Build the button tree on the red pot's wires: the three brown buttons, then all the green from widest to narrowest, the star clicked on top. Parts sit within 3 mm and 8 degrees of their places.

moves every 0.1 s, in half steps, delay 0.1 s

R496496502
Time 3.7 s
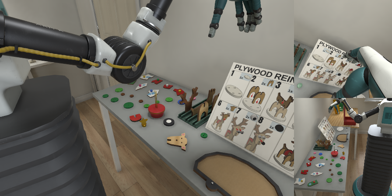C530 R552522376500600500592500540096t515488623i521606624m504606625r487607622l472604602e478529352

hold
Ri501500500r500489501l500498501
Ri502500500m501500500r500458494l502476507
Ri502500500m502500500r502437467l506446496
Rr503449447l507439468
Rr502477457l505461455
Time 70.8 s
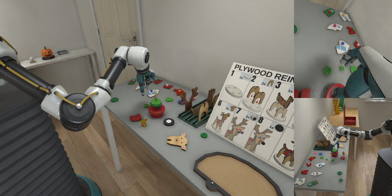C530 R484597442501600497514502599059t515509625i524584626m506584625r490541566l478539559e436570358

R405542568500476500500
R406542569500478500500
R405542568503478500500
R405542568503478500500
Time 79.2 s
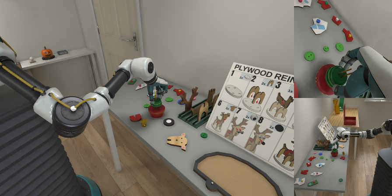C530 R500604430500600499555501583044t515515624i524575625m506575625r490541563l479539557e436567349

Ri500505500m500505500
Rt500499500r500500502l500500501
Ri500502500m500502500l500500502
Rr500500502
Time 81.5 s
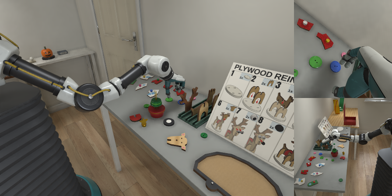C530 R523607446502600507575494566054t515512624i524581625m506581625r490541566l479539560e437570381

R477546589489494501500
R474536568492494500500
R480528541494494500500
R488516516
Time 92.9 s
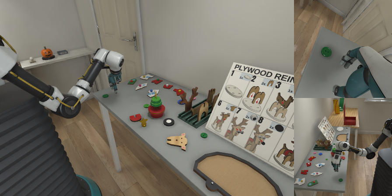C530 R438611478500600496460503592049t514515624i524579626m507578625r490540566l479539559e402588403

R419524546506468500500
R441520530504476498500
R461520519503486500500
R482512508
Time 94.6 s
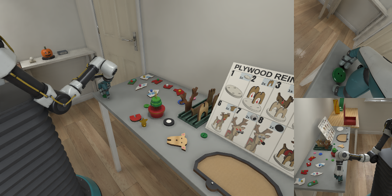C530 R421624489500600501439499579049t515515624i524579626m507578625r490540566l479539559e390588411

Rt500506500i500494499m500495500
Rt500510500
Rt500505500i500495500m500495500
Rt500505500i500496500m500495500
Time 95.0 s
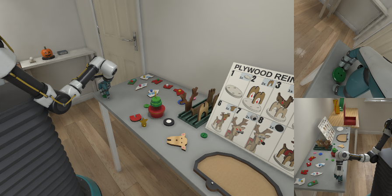C530 R422624488500600501439499579042t515517624i523574625m507574625r490540566l479539559e389588411

Rt500505500i500496500m500496500
Rm500497500
Rt500506500
hold
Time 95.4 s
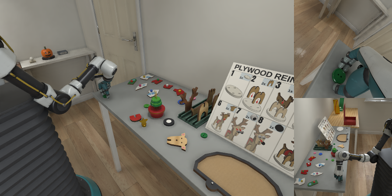C530 R422624488500600500439500579037t515518625i523570625m506570625r490540566l479539559e389588412

Rt500505499m500499500
Ri500499500r500500499l500500499
Rm500499500r500500498l500500498
R496496499
R496488499r500500498
R497478500m500499500l500500499
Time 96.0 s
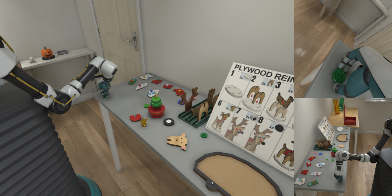C530 R421624488500600501439499579034t515520624i524569625m506569625r490540564l479539558e389588412

R497468500
R497460500
R497460500
R499472499
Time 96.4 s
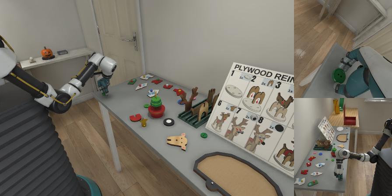C530 R421618489500600501439499579034t515520624i524569625m506569625r490540563l478539557e390588412

R499486499
hold
hold
hold
R509492492497506500500
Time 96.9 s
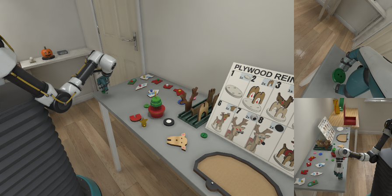C530 R421616489499600501439499579034t515520624i524569625m506569625r490540563l478539557e390587413

R523486480496512502500
R542476465493524499500
R554468452490530499500
R562460445490536499500
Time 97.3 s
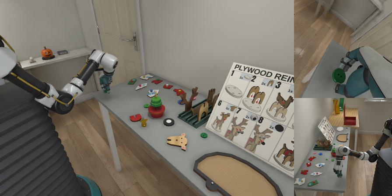C530 R427613484499600498448502585034t515520624i524569625m506569625r490540563l478539557e393588410

R565456440490538499500
R562452437490540499500
R556448437490540499500
R550444438491542498500
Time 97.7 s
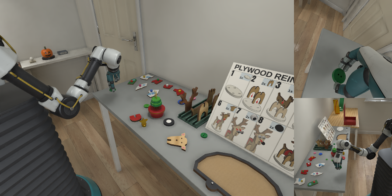C530 R440605472498600491471508595034t515520624i524569625m506569625r490540563l478539557e402589402

R546444436493542496500
R545448438494542497500
R545452441494540497500
R545460444496540499500
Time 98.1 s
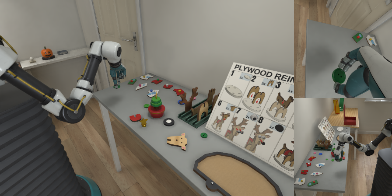C530 R450595460497599488499512599034t515520624i524569625m506569625r490540563l478539557e412588391

R548464446497542497500
R552472450498542496500
R557480454501540496500
R566486457501542496500
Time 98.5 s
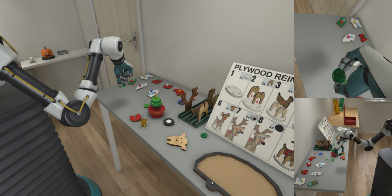C530 R460590450495599487526514596034t515520624i524569625m506569625r490540563l478539557e422584379

R573492458504542496500
R584498457505542494500
R594500455507540493500
R599496452509538490500
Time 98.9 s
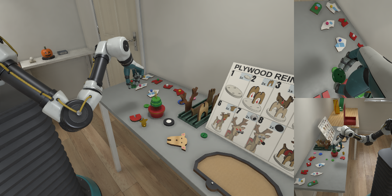C530 R475589442495600492552510585034t515520624i524569625m506569625r490540563l478539557e430577365

R601492450511538488500
R592486454511534488500
R577486462509528490500
R551496473507518493500
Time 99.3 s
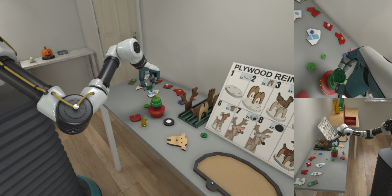C530 R494588433500600499571501570034t515520624i524569625m506569625r490540563l478539557e437567352

R527506484504510496500
R508508494
R501502499
R497498500500500497500
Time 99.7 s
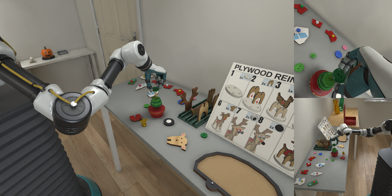C530 R500589430503600501576497565034t515520624i524569625m506569625r490540563l478539557e439563347

hold
R497498500
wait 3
R499498501
R499502501
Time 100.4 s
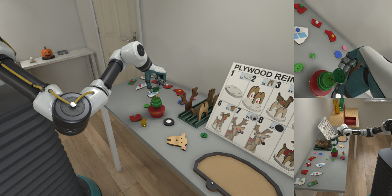C530 R500589430504600501576496565034t515520624i524569625m506569625r490540563l478539557e438563347

R499504501
R497506500
R497504500
R497502500
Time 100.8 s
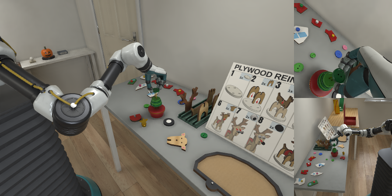C530 R500590430504600501576497565034t515520624i524569625m506569625r490540563l478539557e438564348

hold
hold
hold
R497516500
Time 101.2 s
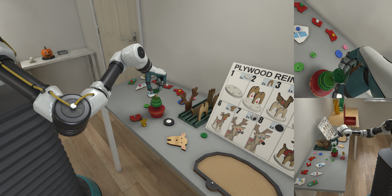C530 R500591430503600501576497565034t515520624i524569625m506569625r490540563l478539557e437564348

R497534500
R497546500
R499538501t501502500
R497524500t500501500
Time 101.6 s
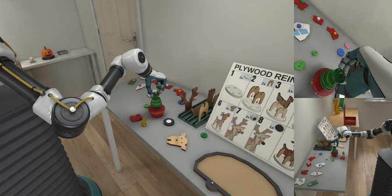C530 R500597430503600501576497565034t515520624i524569625m506569625r490540563l478539557e435568349

Rt500499500i500501500m500501500
R497498500t500497500i500504500m500504500
Rt500495500i500505500m500505500
Rt500497500i500505500m500506500
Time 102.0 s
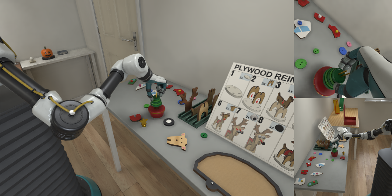C530 R500600430504600501576497565036t515519624i524571625m506570625r490540563l478539557e434570349

Rt500499500r500500502l500500501
Rt500501500i500502500l500500502
Rr500500502
hold
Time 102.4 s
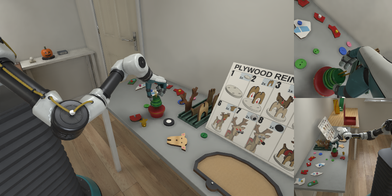C530 R500600430504600501576497565044t515517624i524576625m507576626r490540565l478539558e434570349

Rr500500501l501500501
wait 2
R497480500
R497462500
R499436501500504500500
R499424501500508500500
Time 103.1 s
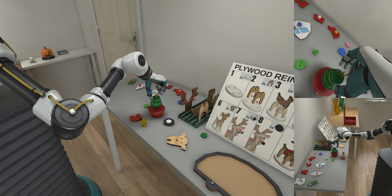C530 R500597430504600501576496565044t515517624i524576625m507576626r490540566l479539559e435568349

R497434503503512500500
R496456504503514500500
R496478507503516500500
R495488509503514500500
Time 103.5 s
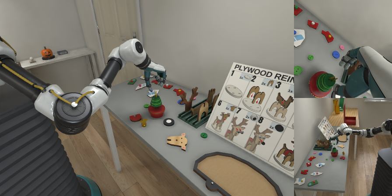C530 R500586430504600502580496560044t515517624i524576625m507576626r490540566l479539559e438564349

R492498512503514500500
R491504516501514499500
R482522529503522500500
R470536543503530500500
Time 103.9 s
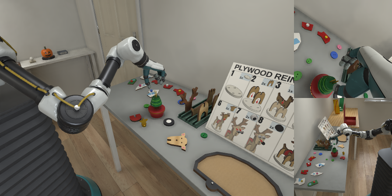C530 R499585433504600504586495551044t515517624i524576625m506576626r490540566l479539559e436569355

R459552555502536504500
R455560562500538506500
R455570562497536506500
R458580556495532506500
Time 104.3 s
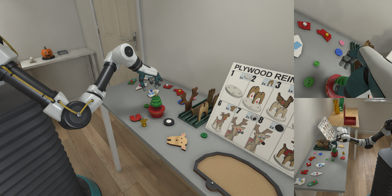C530 R493595442503600505595496531044t515517624i524576625m506576626r490540566l479539559e423584376

R468588539493526505500
R483588519495520503500
R493572505497512500500
R496550499499508499500
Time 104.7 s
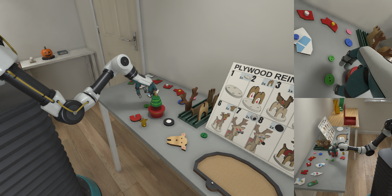C530 R487611450500600501599500513044t515517624i524576625m506576626r490540566l479539559e410589391

R496524499
R496508499
R497498500500500500500
hold
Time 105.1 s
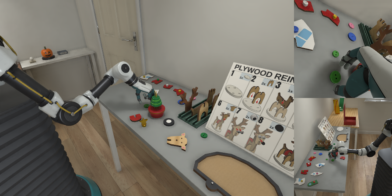C530 R487619450500600500600500510044t515517624i524576625m506576626r490540566l479539559e408590391

hold
hold
R496506499500500497500
R496514499
R496522499
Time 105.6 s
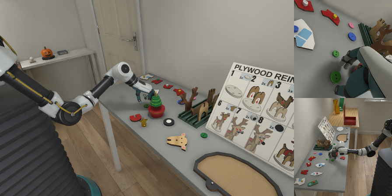C530 R487620450501600500600499510044t515517624i524576625m506576626r490540566l479539559e408590391

R499518499
R499516499
R497510500
R497504500
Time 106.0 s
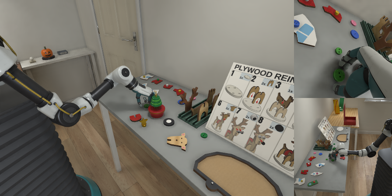C530 R487624450501600500600499510044t515517624i524576625m506576626r490540566l479539559e406591391

R497500500
hold
Rt501510500i500495500m500495500
hold
Rt501505500m500495500
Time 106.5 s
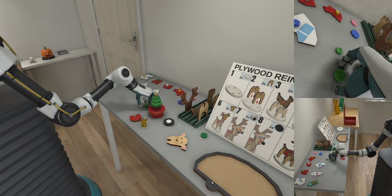C530 R487624450501600500600499510043t514517624i524575625m506575625r490540566l479539559e406591391

Rt500505500i500495500m500495500
Rt500504500m500495500
Ri500496500
Ri500499500m500498499r500500499l500500499
